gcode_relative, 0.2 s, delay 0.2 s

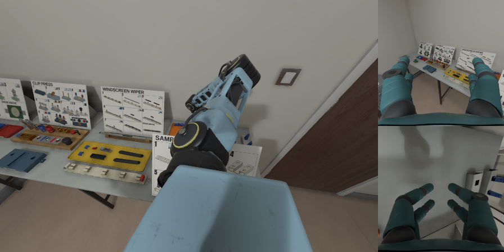R 44 -648 69, -44 -4 -90, -90 -1 44, 26, tips 19 -21 131, 19 21 131, -19 21 131, -19 -21 131. L 454 140 517, 62 -78 -7, -78 -62 -6, 112, tips 19 66 131, 19 -66 131, -19 -66 131, -19 66 131. Base. Head -80 44. Camera 66 -82 640, 13 -71 -70, -98 -18 0

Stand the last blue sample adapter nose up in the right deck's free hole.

T1 G91 G1 X36.1 Y-11.6 Z-3.6 A1.2 B-7.4 C16.7 S25.8
